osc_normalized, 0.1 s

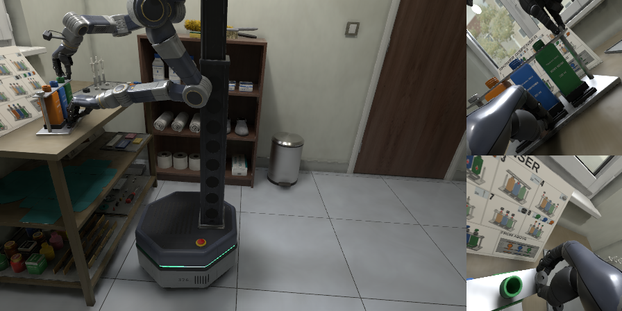R 521 -84 924, 1 0 -100, 86 -51 1, 17, tips 11 29 124, 25 60 125, 6 62 125, -10 43 56, -22 42 51. L 438 51 790, 58 -2 -82, -82 2 -58, 0, tips 12 -48 121, 21 -49 125, 4 -53 127, -12 -47 121, -28 -49 110. Base. Camera -144 1173 1199, -5 -89 -45, -100 3 5

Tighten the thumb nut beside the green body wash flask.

[0.000, 0.000, 0.000, 0.002, -0.002, 0.011, 0.95, -0.016, -0.019, 0.009, 0.004, 0.012, 0.006, 0.001, 0.010, 0.005, 0.000, 0.000, 0.000, 0.000, 0.000, 0.000, 0.000, 0.000, 0.000, 0.000, 0.000, 0.000, 1.00, 0.000, 0.000, 0.000, 0.000, 0.000, 0.000, 0.000, 0.000, 0.000, 0.000, 0.000, 0.000, 0.000, 0.000, 0.000, 0.000, 0.000, 0.000]
